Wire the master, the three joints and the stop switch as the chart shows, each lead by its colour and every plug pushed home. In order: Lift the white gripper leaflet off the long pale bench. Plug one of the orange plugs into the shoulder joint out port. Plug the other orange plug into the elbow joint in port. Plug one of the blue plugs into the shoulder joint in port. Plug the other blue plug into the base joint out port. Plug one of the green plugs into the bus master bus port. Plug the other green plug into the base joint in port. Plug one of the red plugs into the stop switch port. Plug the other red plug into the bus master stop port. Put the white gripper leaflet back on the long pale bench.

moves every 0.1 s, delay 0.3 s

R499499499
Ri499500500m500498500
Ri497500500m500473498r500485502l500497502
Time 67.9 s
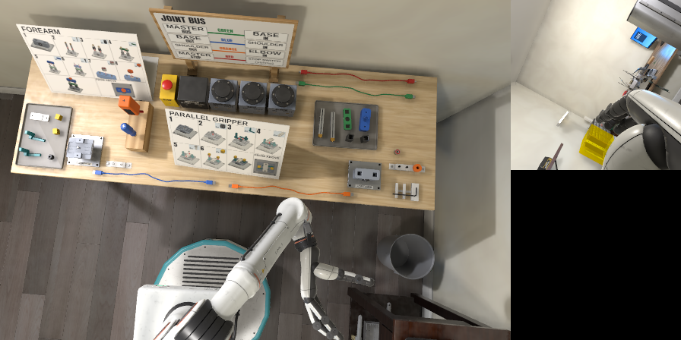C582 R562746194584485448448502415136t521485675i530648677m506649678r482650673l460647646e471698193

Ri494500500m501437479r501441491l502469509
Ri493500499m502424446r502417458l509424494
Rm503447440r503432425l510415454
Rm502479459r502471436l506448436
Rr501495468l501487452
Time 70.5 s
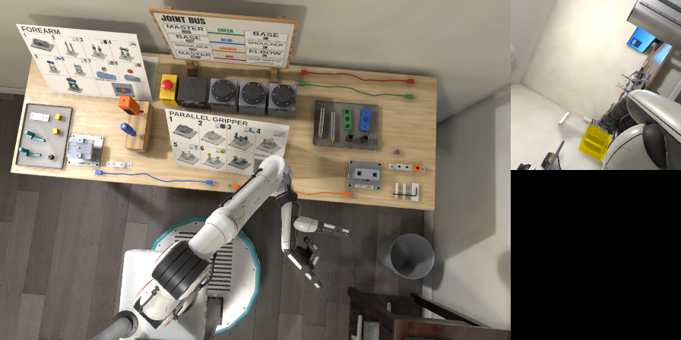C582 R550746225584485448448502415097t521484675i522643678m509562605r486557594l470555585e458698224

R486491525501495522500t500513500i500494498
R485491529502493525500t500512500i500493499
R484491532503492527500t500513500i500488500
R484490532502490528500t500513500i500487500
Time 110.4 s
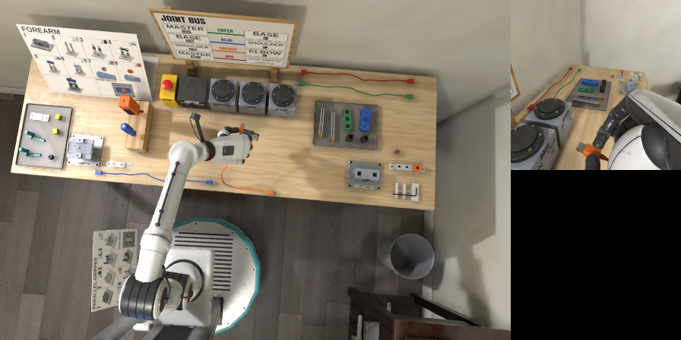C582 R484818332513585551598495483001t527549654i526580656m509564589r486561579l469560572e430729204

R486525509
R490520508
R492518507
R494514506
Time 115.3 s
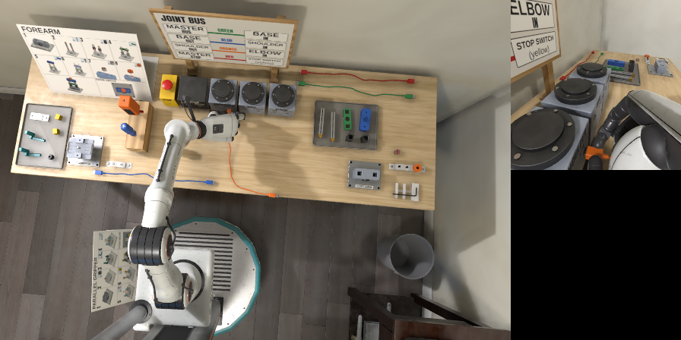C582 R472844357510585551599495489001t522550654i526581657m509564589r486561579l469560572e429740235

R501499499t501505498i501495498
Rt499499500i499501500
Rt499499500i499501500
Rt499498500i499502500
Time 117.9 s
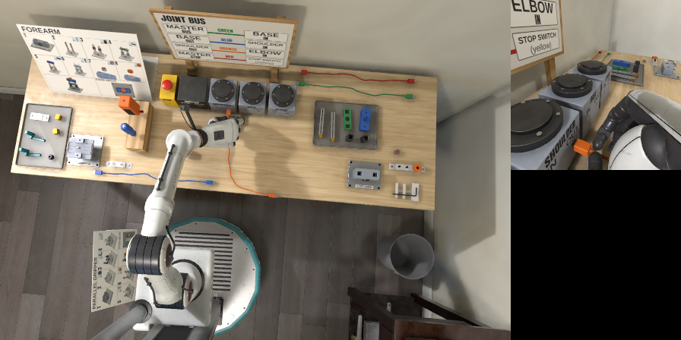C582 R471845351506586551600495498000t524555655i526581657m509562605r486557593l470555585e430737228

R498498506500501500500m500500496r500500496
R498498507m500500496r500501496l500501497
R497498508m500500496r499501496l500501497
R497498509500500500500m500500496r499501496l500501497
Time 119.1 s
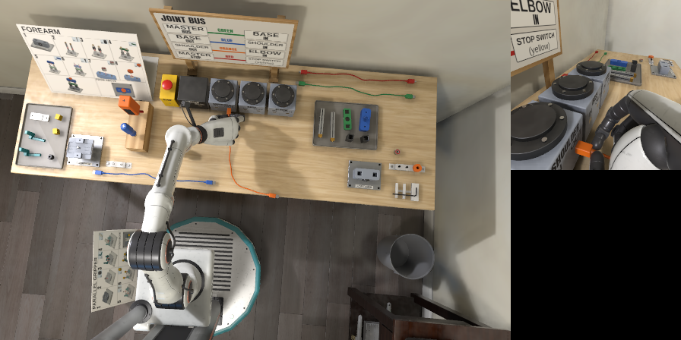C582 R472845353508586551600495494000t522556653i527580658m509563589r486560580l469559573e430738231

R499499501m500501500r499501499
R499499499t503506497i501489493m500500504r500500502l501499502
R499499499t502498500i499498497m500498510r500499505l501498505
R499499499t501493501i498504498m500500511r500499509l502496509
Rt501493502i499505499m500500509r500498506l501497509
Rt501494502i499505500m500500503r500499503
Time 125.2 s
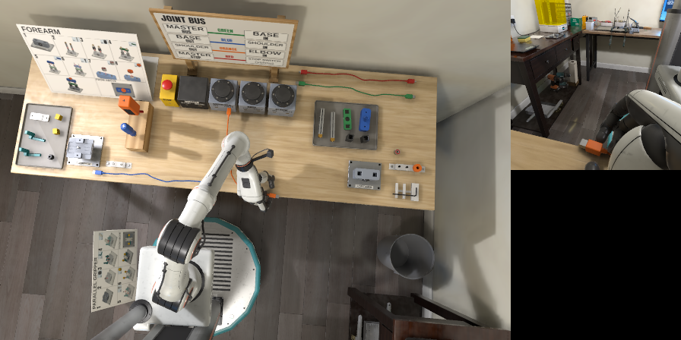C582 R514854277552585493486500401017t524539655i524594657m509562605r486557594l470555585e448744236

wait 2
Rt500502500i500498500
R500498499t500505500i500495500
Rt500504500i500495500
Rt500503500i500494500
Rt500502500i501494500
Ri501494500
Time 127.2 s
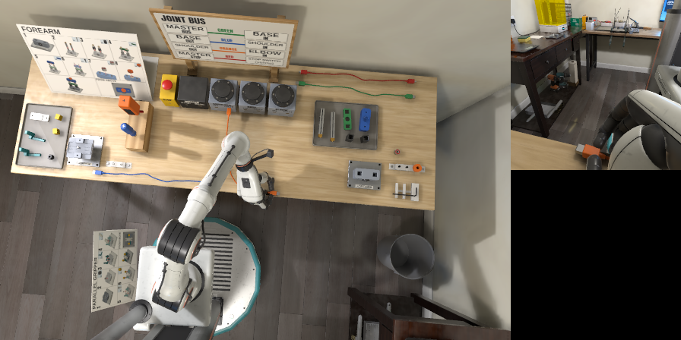C582 R514853277552585493486500401001t525549654i526580657m509562598r486557587l470557579e448744236

Rm500500496r499501496l500501497
R499500499m500500496l500501497
hold
Rm500502498r500502499l500501499
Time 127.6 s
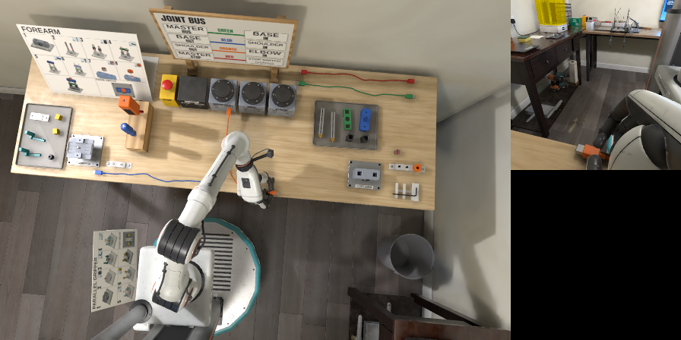C582 R514853277552585493486500401001t525549654i526581657m509562594r486558583l470558575e448744236

hold
hold
R499494501501496500500i505477486r499502499
R499488502502491500500
R499482503503486499500
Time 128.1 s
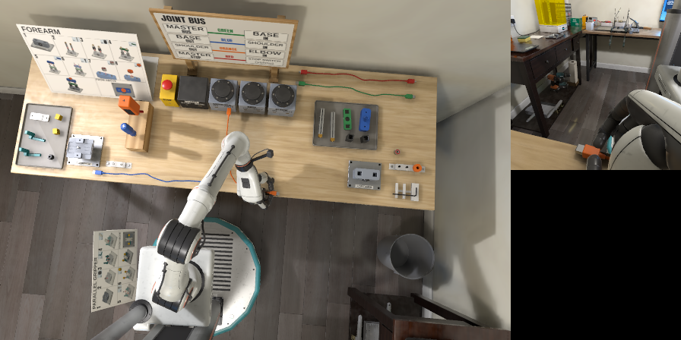C582 R514854277552585493486500401002t525549654i526581657m509564589r486560580l469560572e448744236

R499480505503483499500
R498479509503481499500
R499480513503479499500
R500483519503477498500
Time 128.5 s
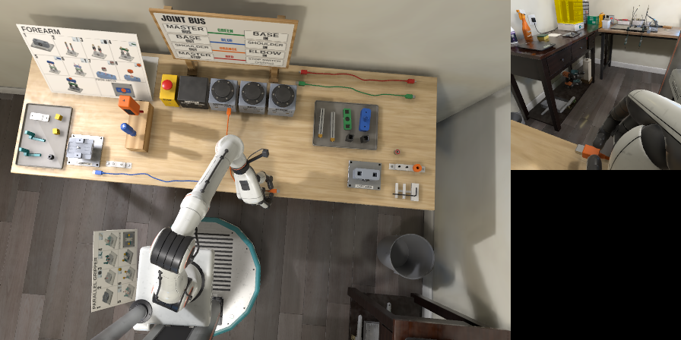C582 R514848279553584504502504400002t525549654i526580657m509564589r485561579l469560572e444740231

R500486523503477498500
R500487526503477498500
R499487527502477498500
R499488528501477498500
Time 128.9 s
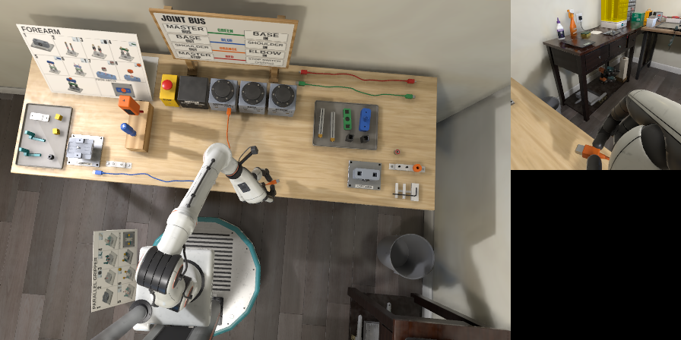C582 R514840288550583525534508406002t525549654i526580657m509564589r485561579l469560572e438734219

R500488529502477497500
R502490530501477497500
R502494531500477497500
R503499532499477497500
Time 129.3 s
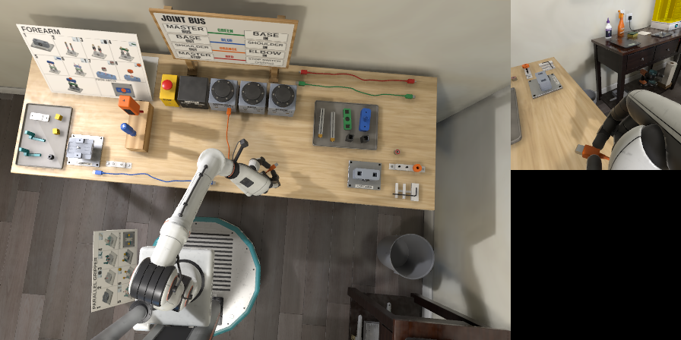C582 R513835301541581543564508424002t525549654i526580657m509564589r485561579l469560572e435731212

R503504532498477498500
R504509532497477498500
R505513531497479498500
R505514528498481498500
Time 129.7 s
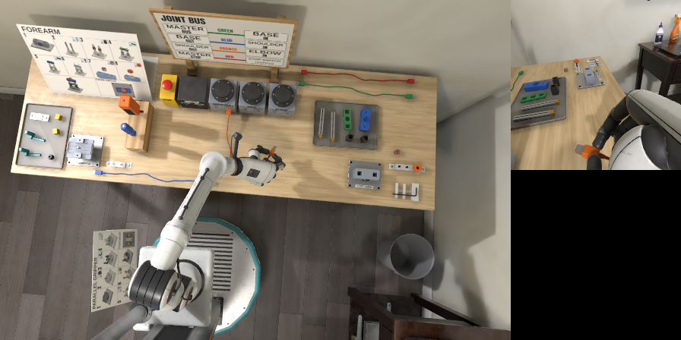C582 R513834316527580553587504451002t525549654i526580657m509564589r485561579l469560572e435731210

R505514524498484498500
R504511519498487499500
R503507514499491499500
R502503507500495499500
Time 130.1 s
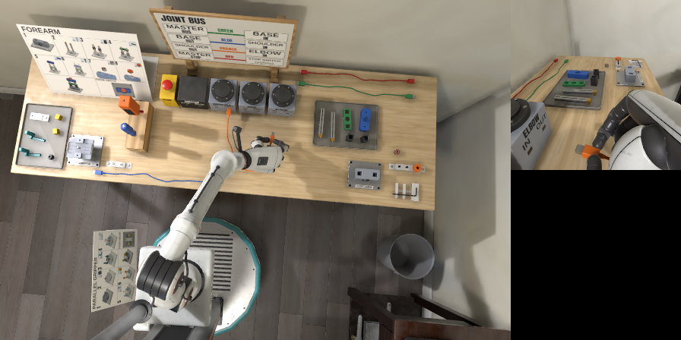C582 R514840329512583555598500479002t525549654i526580657m509564589r485561579l469560572e439733216

hold
hold
hold
hold
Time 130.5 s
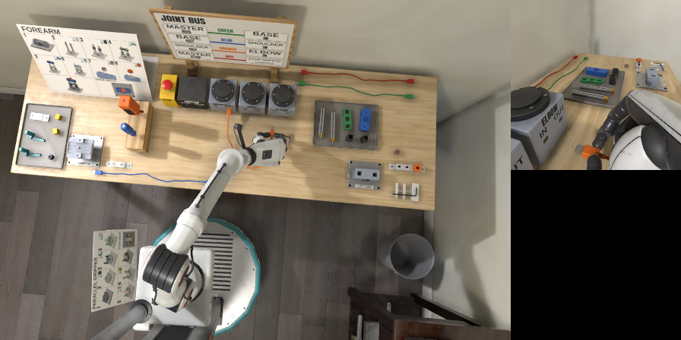C582 R515843335506584554600498491002t525549654i526580657m509564589r485561579l469560572e442734220

hold
R501501509
R502501517
R502501520501500499500
R501500519
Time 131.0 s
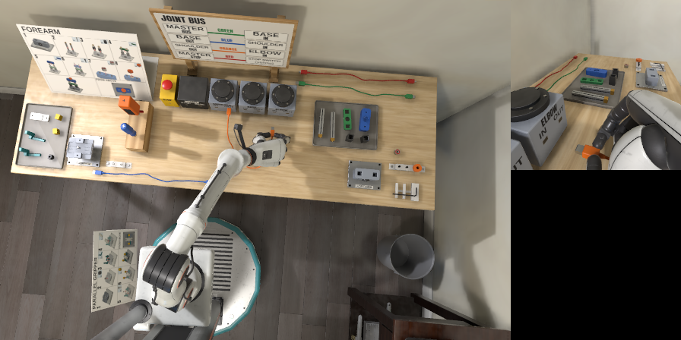C582 R515843334506584555600498491002t525549654i526580657m509564589r485561579l469560572e442734220

R501500515
R501500511500500499500t502521490i505477485
R501500505
R500499501
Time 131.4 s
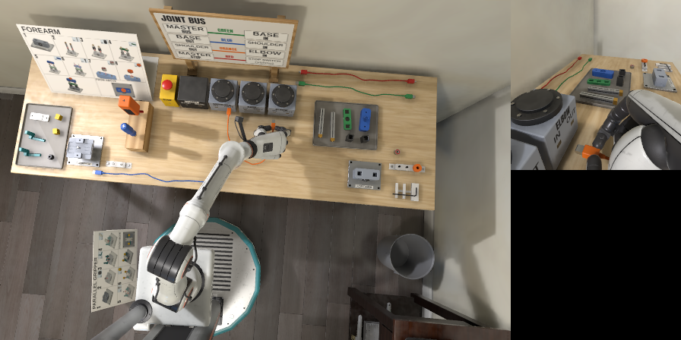C582 R516844343507583555600498491002t525549654i526580657m509564589r485561579l469560572e444737226

hold
R499498499501500500500
hold
R500499499
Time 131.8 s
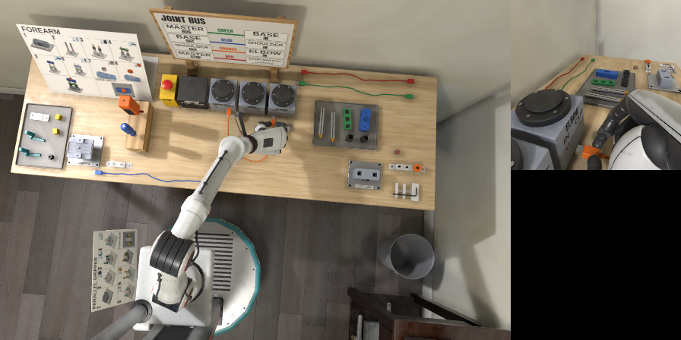C582 R516844346508583555600497491002t524549654i526580657m509564589r485561579l469560572e444739229

R500499500
R500498503499503500500
R499497506498506501500
R498498506499505501500
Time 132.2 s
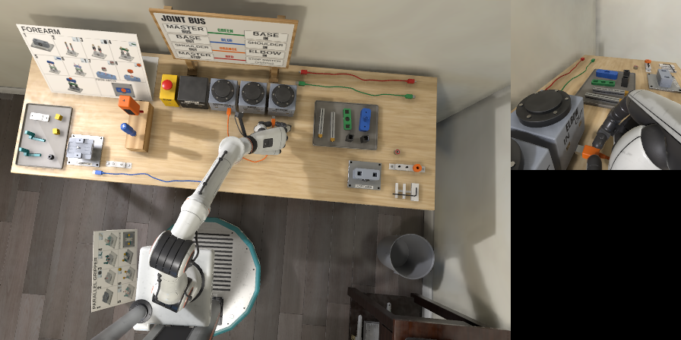C582 R516844346507583555600497491002t524549654i526580657m509564589r485561579l469560572e444738229

R499500505
R500499503
R500499503
R500499503500500500500
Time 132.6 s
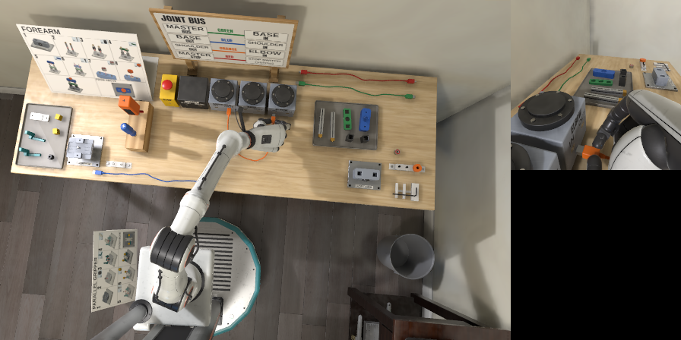C582 R516844348510584553599498485002t524549654i526580657m509564589r485561579l469560572e444740231

R500499503
hold
hold
hold
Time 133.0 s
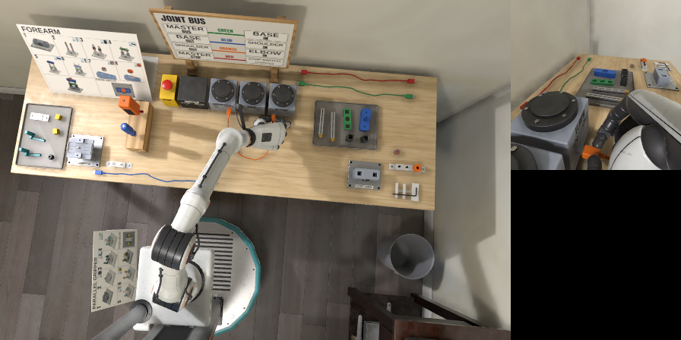C582 R516844350510584553599498485002t524549654i526580657m509564589r485561579l469560572e444741233

R499498502500502500500
R499498504500504500500
R499498506500505500500
R499497508500504500500
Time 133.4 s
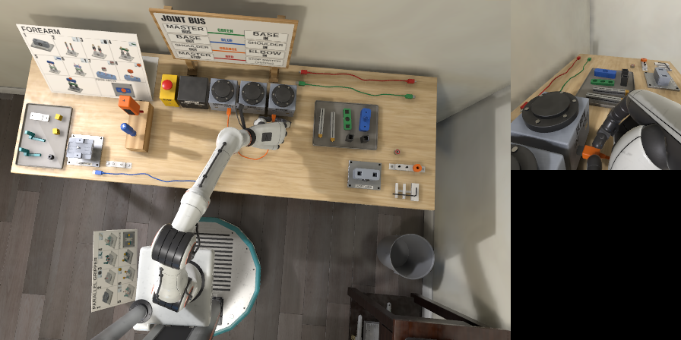C582 R516844350510584553599498485002t524549654i526580657m509564589r485561579l469560572e444741233

R500498508
R500497508501501499500
R500498507
Ri505476483
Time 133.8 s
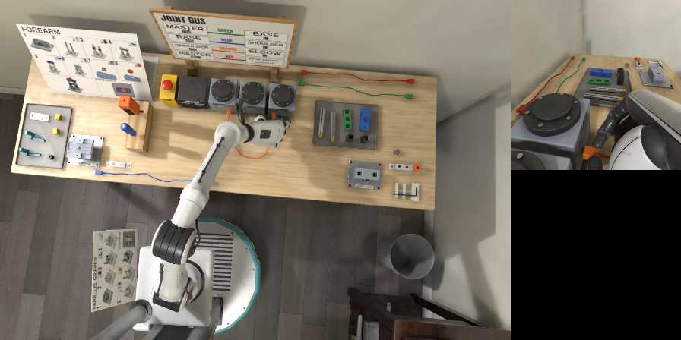C582 R517844352513584552597498478002t523549654i526581657m509564589r485561579l469560572e444743236

R499498506500499500500
hold
hold
R499498503t506520492
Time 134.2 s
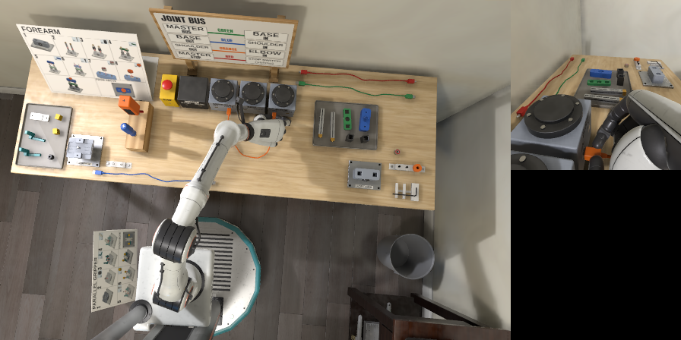C582 R517844353514584552597498477001t521550653i526581657m509564589r485561579l469560572e444743237

R499498502500499500500
R500498500500496500500
R501498498500494500500
R501498497500495499500
R500498497
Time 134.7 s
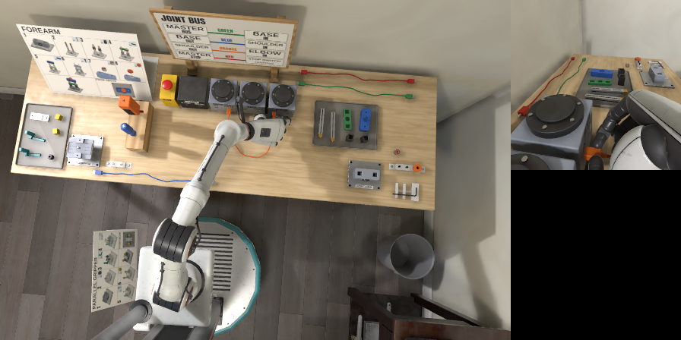C582 R517844353514584552597498477001t522550653i526581657m509564589r485561579l469560572e445743237

R500498497500499500500
hold
hold
R500498499
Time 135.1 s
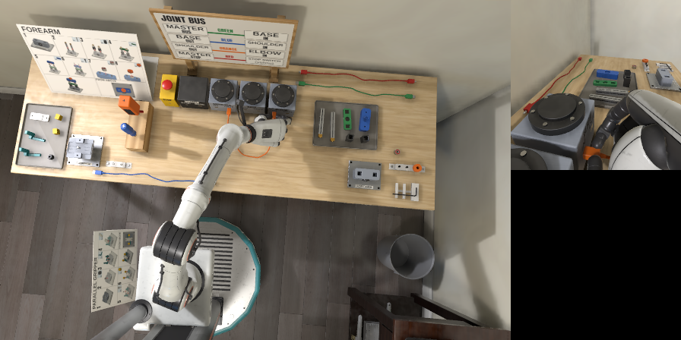C582 R517844353511584553599498484002t523549654i527580657m509564589r485561579l469560572e445742235

R500498500t504516493i503482488
Rt502506498i501493497
R500498500t500499500i500501500
hold
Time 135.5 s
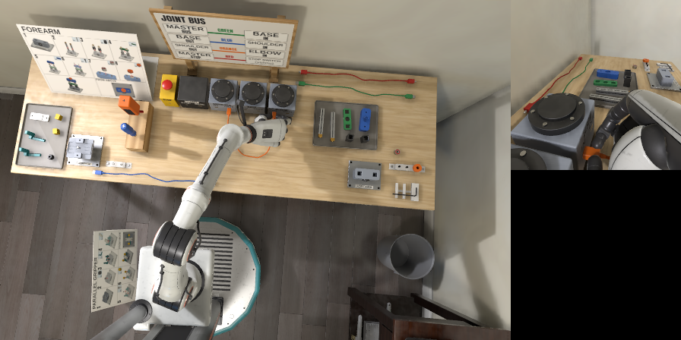C582 R517844353510584553599498484002t523549654i527580657m509564589r485561579l469560572e445742235

Rt500498500i500502500
Rt501498500i500502500
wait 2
Rm500500501r500500501l500500501
Rt500502500i499502499m500499507r500500504l500500504
Rt500503500m500497511r501499506l500497507
Rm500498511r501498504l500498504
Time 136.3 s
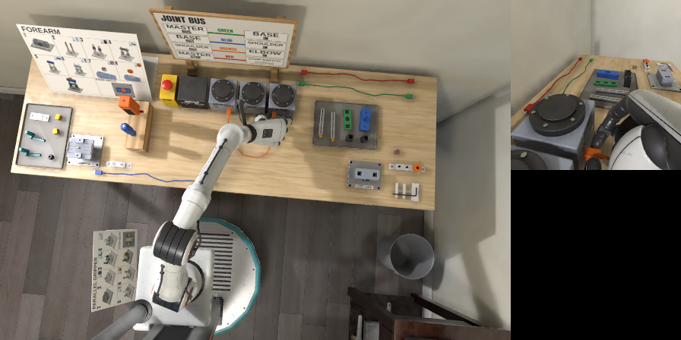C582 R517843353510584553599498484007t524546654i526584658m509564589r485561579l469560572e445742235

Rr500499503l501499502
Rt501501500r499499503l501500502
R500497498501501500500t501501500
R499487493503506501500r500500503l501500502
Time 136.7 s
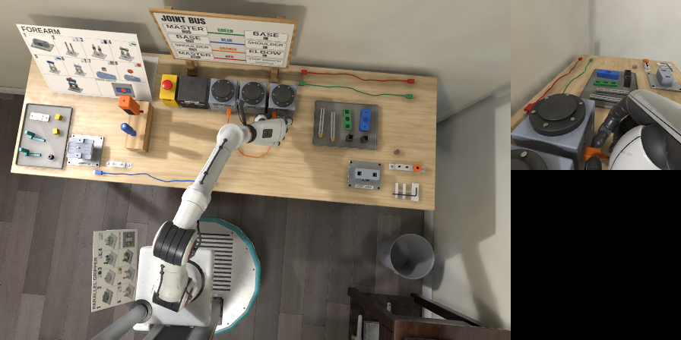C582 R517844353510584553599498484005t524547655i525586657m509561601r486559585l468557578e445742235

R495476486504511502500t501498500i500503500m500500501r500500503l501499502
R483472477505516504500t500492500i499508500m500500502
R472475469505519505500m500500502r500499502l500499502
R462479464505520505500m500500502r500499502l500500502
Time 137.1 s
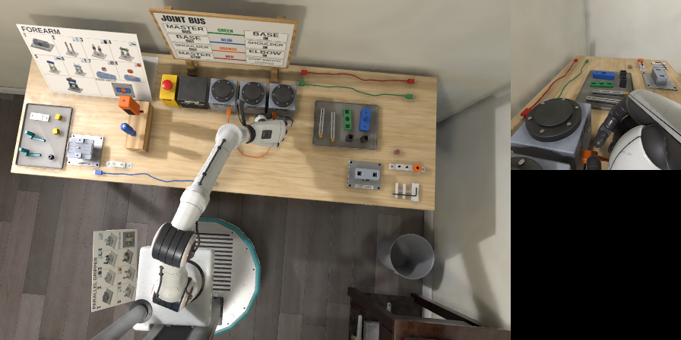C582 R517842352512583554598499481005t524548655i525586657m509562602r485559588l469557580e444741234

R457482461505520506500r500499502l501500502
R455484460504520507500r500499502l501499501
R455485460504520507500l501499501
R454490460503521507500
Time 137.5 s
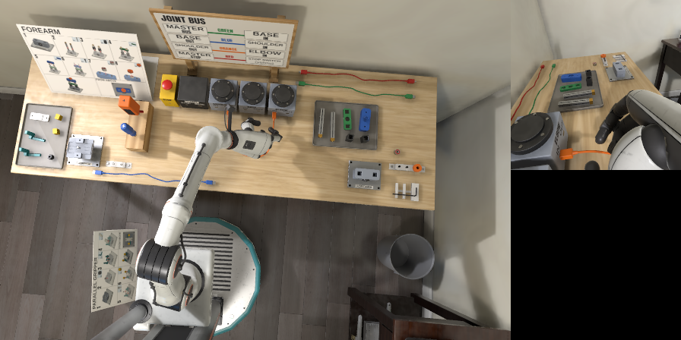C582 R507830340522579557589507456016t524540655i524594657m509562605r486558591l469556583e437735224

R452496460501521507500
R452504463499521507500
R452511465497522506500
R453519469494522505500
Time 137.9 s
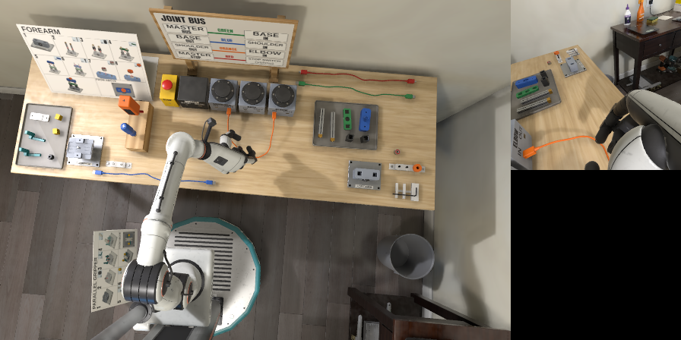C582 R488824322532577555571519432017t524540655i524594657m509561605r486557593l470555585e430731213

R454524471492521504500
R456526473491521502500
R459525476490520501500
R464523479490518500500
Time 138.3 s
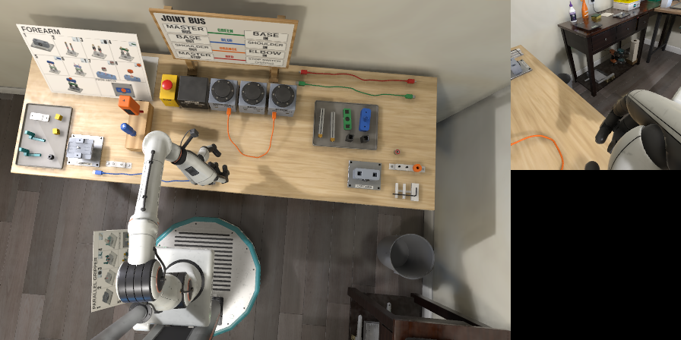C582 R465829305543582537540520410017t524540655i524594657m509561605r486557593l470555585e426731213

R470520482491516499500
R475516485493513499500
R482512489495509499500
R491506493497505500500
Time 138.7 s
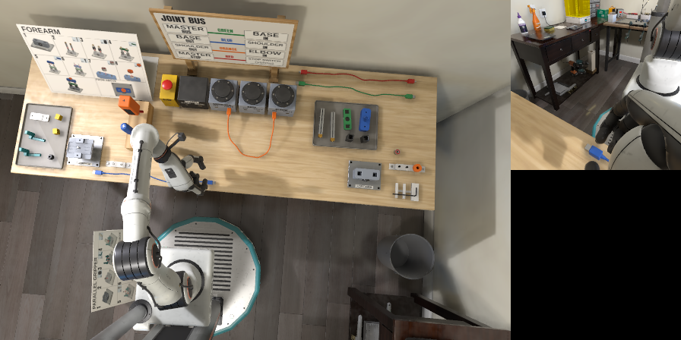C582 R450838294550585515516508402017t524540655i524594657m509561605r486557593l470555585e422736226

hold
hold
hold
hold
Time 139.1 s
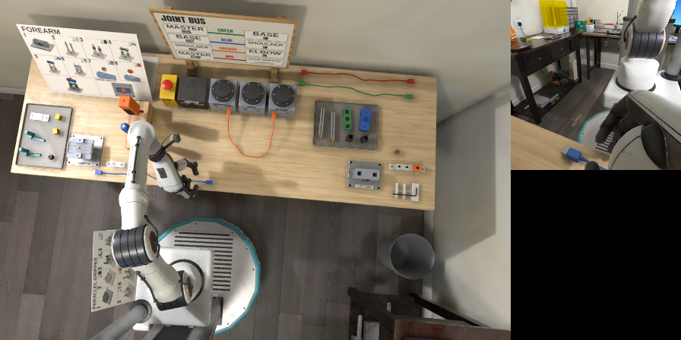C582 R442844289554584501501500400017t524540655i524594657m509561605r486557593l470555585e419740234

hold
hold
R501500500
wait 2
R502500499
R510505498
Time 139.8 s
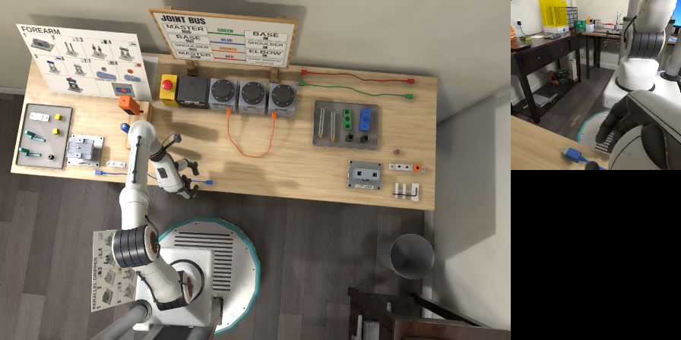C582 R442844289553585501501500400017t524540655i524594657m509561605r486557593l470555585e420740234

R518511498
R521513498
R519513498
R512512498
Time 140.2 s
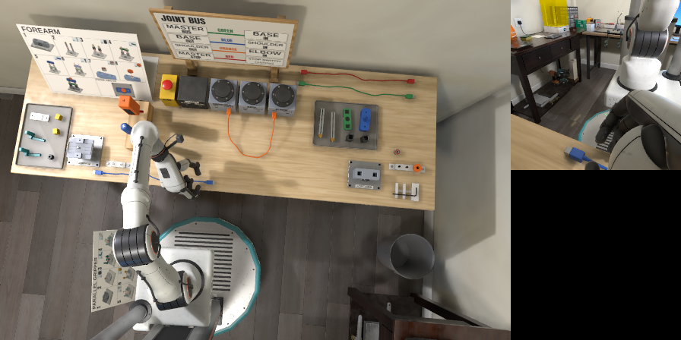C582 R445846289553585501501500400017t524540655i524594657m509561605r486557593l470555585e420740234

R505510499
R501506499
hold
hold
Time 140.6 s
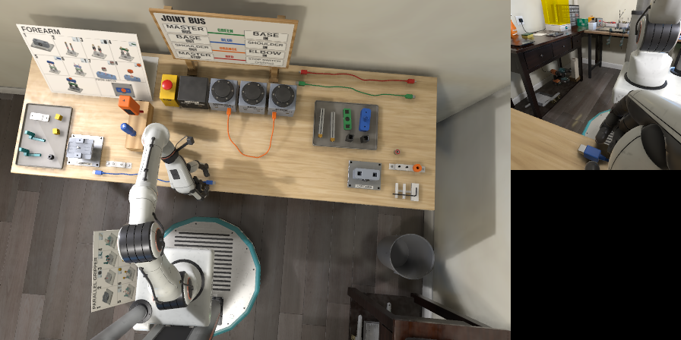C582 R451852288553585501501500400017t524540655i524594657m509561605r486557593l470555585e422741236

hold
R501499499
hold
R501500500
R501501500500500501500
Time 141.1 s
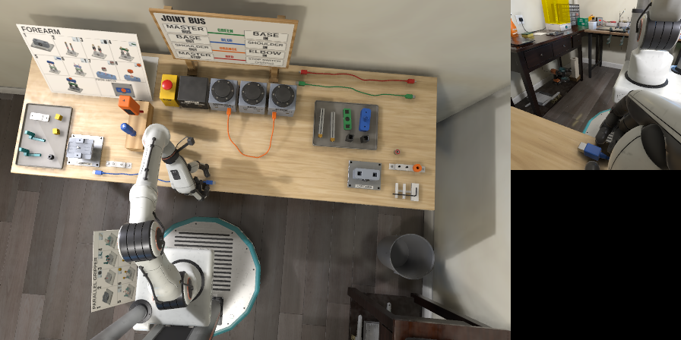C582 R451853288553585501501500400017t524540655i524594657m509561605r486557593l470555585e422741237

R501502500
R500502499
R500502499
R500499499
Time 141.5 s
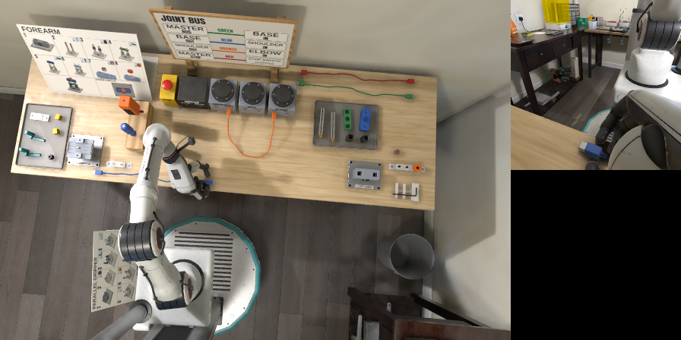C582 R451853289553585501501500400017t524540655i524594657m509561605r486557593l470555585e423742237

Ri499500500
hold
hold
hold
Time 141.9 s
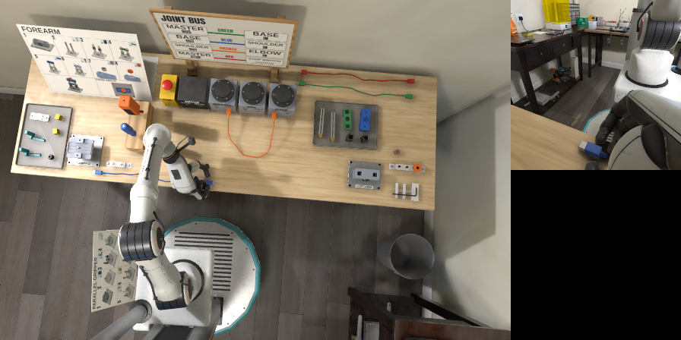C582 R451853289552585501501500400017t524540655i524594657m509561605r486557593l470555585e423742237

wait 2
Rt500503500i500497500
Rt500505500i501495500
Ri501495500
Rt500503500i501495500
Ri500495500
Rt500502500i500495500
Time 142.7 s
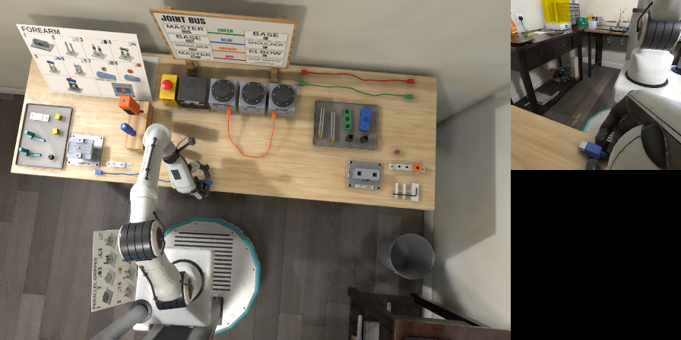C582 R451853289552585501501500400013t524542655i524591657m509561605r486557593l470555585e423742237

Rt500503500i500495500
Rt500504500i501495500
Rt500504500i501494500
Rt501503498i501496498
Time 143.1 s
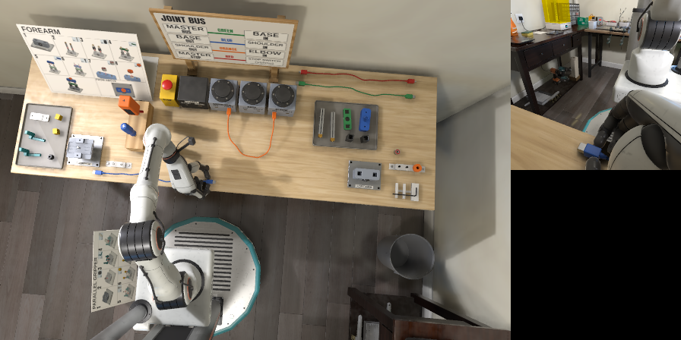C582 R451853289552585501501500400006t524546655i525584657m509561605r486557593l470555585e423742237

Rt501512494i502488493m500500497r500500497l500501497
Rt503520489i504481487m500499495r500500496l501500496
Rt503522489i504479487r500500496l501501496
Rt503523489i505478487m500500495r500500496l501501496
